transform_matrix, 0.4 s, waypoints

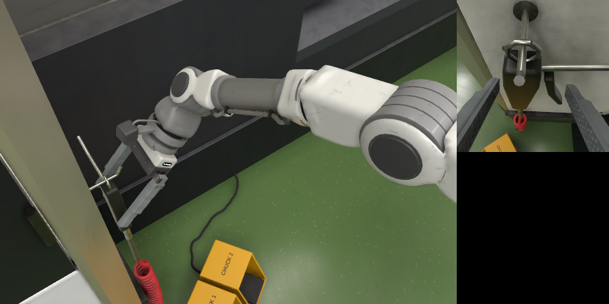R 729 -214 703, 52 48 -71, 68 -73 1, 80. Camera 470 142 1393, 10 -58 -81, -98 -18 1
matrix: 0.510 0.683 0.522 0.729 0.486 -0.730 0.480 -0.214 0.709 0.009 -0.705 0.703; gripper: 0.080

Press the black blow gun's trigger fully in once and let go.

matrix: 0.510 0.683 0.523 0.724 0.486 -0.731 0.479 -0.211 0.709 0.010 -0.705 0.703; gripper: 0.037
